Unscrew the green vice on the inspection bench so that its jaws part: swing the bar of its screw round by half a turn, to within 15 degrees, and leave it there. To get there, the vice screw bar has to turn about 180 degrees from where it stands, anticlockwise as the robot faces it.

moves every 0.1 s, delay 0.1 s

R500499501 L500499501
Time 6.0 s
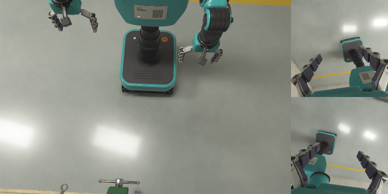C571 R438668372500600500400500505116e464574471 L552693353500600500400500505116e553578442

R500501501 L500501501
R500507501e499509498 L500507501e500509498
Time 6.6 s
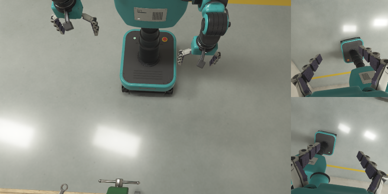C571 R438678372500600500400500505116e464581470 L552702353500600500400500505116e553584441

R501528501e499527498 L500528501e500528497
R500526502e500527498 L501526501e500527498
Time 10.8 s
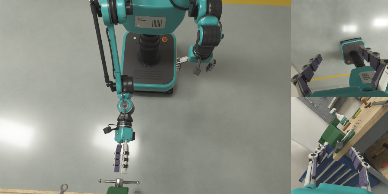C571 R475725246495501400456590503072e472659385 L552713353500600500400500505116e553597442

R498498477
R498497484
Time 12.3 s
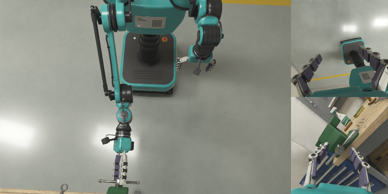C571 R474724239495500400457590502072e471663383 L552713353500600500400500505116e553597442

hold
R500498501500500500460
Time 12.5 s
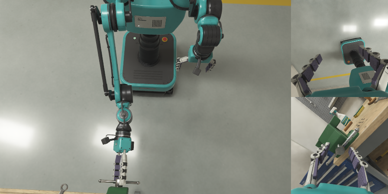C571 R474724239495500400457590502044e471664383 L552713353500600500400500505116e553597442

R500498501500500500467
hold
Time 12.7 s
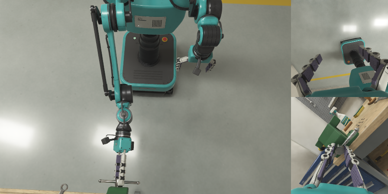C571 R474725239495501400457590503029e471663383 L552713353500600500400500505116e553597442

hold
R500496502499500502500 L500498501
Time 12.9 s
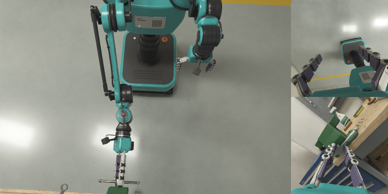C571 R474725239495501400457590503029e471663383 L552713353500600500400500505116e553597442

R500496502500500510500
R500496502500499522500
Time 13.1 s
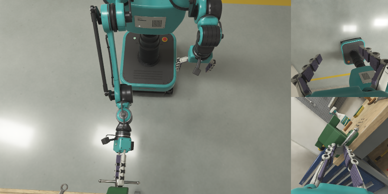C571 R474725239495501400452587503029e471663383 L552713352500600500400500505116e553597442

R500496502501499538500
R500496502502499551500
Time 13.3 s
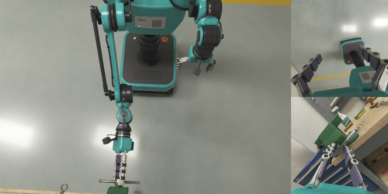C571 R474725239495501400439579504029e471663383 L552713352500600500400500505116e553597442

R500497502502500559500
R500497502502500563500
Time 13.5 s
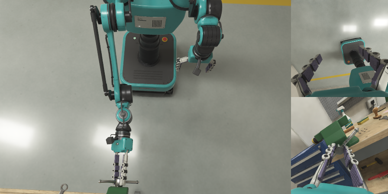C571 R474725239495501400416555504029e471663383 L552713352500600500400500505116e553597442

R500497502502500564500
R500497502503500565500
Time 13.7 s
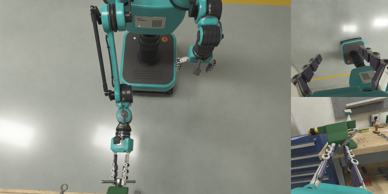C571 R474725239495500400402520505029e471663383 L552713353500600500400500505116e553597442

R500497502503500565500
R500497502503500565500
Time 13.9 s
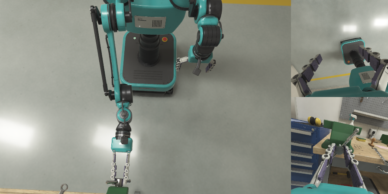C571 R474725239495500400402483505029e471663383 L552713353500600500400500505116e553597442

R500497502503500564500
R499497502503500564500
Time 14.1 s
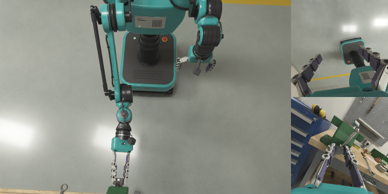C571 R475725239496500400414448504029e471663383 L552713353500600500400500505116e553597442

R499497502503500564500
R499497502503500565500
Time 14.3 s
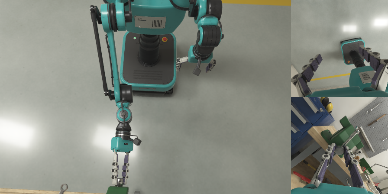C571 R475725239496500400439421502029e471663383 L552713353500600500400500505116e553597442

R499497502503501565500
R499497502502500564500
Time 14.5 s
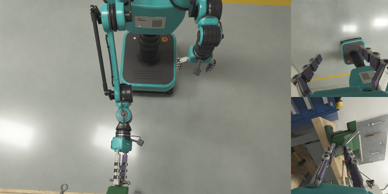C571 R475725239496501400472404500029e471663383 L552713352500600500400500505116e553597442

R498497502502500559500
R498496502502500552500
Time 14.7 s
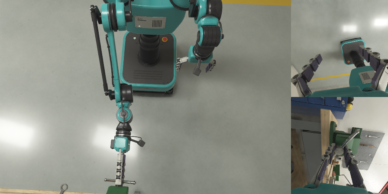C571 R475725239496501400514401499029e471663383 L552713352500600500400500505116e553597442

R498496502501500541500
R498496502501500531500
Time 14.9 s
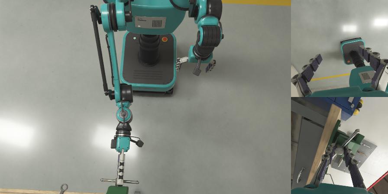C571 R475725239496501400533406498029e471663384 L552713352500600500400500505116e553597442

R499496502500500519500
hold
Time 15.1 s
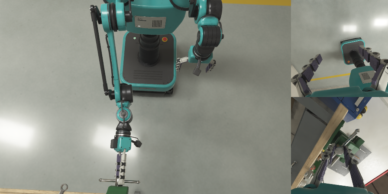C571 R475725239496501400545411497029e471663384 L552713352500600500400500505116e553597442

hold
hold
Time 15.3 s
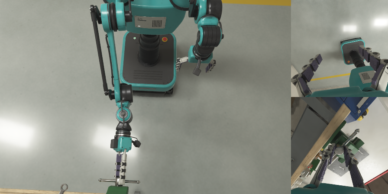C571 R475725239496501400548412497029e471663384 L552713352500600500400500505116e553597442

hold
R499495503499500500540
R499495504499500500540
R499495505499500500540
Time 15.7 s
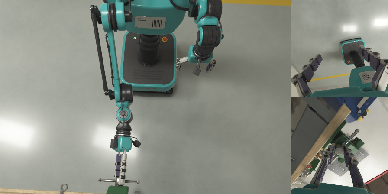C571 R475725239496501400548412497029e471662384 L552713352500600500400500505116e553597442

R499495508499501500540
R500498515499500500540
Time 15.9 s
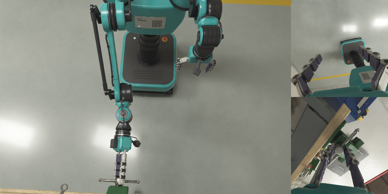C571 R474724240496501400548412497052e471662384 L552713353500600500400500505116e553597442

R502499526499500500540
R502495540500500499540
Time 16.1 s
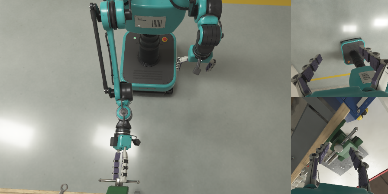C571 R474724243495500400548412498069e471660384 L552713353500600500400500505116e553597442

R503490551500500499540
R502482553500500500525
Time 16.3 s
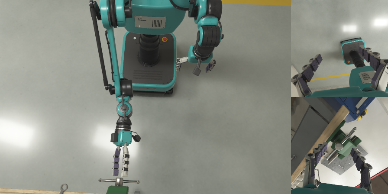C571 R475724249495500400548412498103e471654386 L552713352500600500400500505116e553597442

R502477549
R502478538
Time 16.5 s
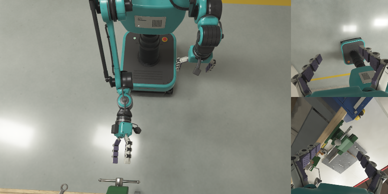C571 R475721258495500400548412498116e472648389 L552713353500600500400500505116e553597442

R502481527
R501487515
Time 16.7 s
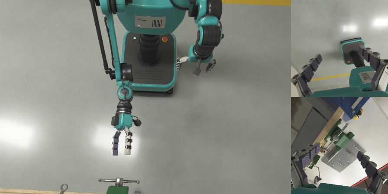C571 R475718264495500400548412498116e472643391 L552713353500600500400500505116e553597442

hold
hold
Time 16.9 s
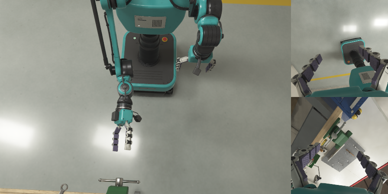C571 R476716267495500400548412497116e472641392 L552713353500600500400500505116e553597442

hold
hold
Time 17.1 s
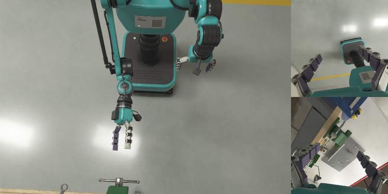C571 R476716267495500400548412498116e472641392 L552713353500600500400500505116e553597442

hold
hold
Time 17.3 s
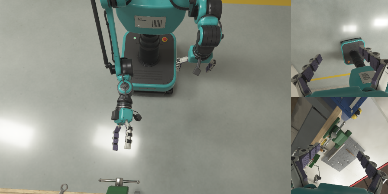C571 R476716267495500400548412498116e472641392 L552713353500600500400500505116e553597442

hold
hold
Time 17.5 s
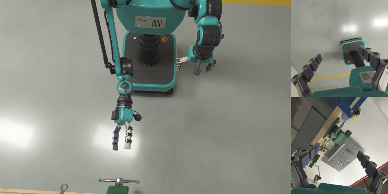C571 R476716267495500400548412498116e472641392 L552713353500600500400500505116e553597442

hold
hold
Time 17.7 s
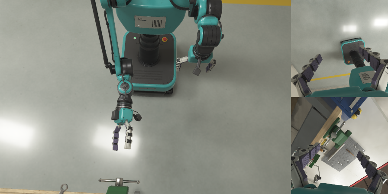C571 R476716267495500400548412498116e472641392 L552713353500600500400500505116e553597442

done
